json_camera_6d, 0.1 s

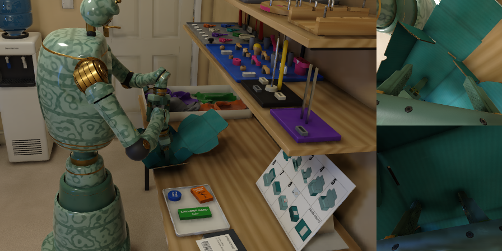R -109 145 1838, 8 88 47, -30 -43 85, 69. L -154 -35 1929, -12 96 25, 71 -9 70, 96. Base. Camera 1689, 4 -90 -43
{"right": {"position": [-0.109, 0.145, 1.838], "rotation": [-0.949, 0.211, -0.234, -0.305, -0.425, 0.852], "gripper": 0.069}, "left": {"position": [-0.154, -0.035, 1.929], "rotation": [-0.693, -0.260, 0.672, 0.710, -0.091, 0.698], "gripper": 0.096}, "base": [0.000, 0.000, 0.000]}

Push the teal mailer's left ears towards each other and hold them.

{"right": {"position": [-0.099, 0.149, 1.843], "rotation": [-0.949, 0.212, -0.232, -0.303, -0.425, 0.853], "gripper": 0.069}, "left": {"position": [-0.117, -0.040, 1.948], "rotation": [-0.425, -0.396, 0.814, 0.892, -0.031, 0.451], "gripper": 0.108}, "base": [0.000, 0.000, 0.000]}
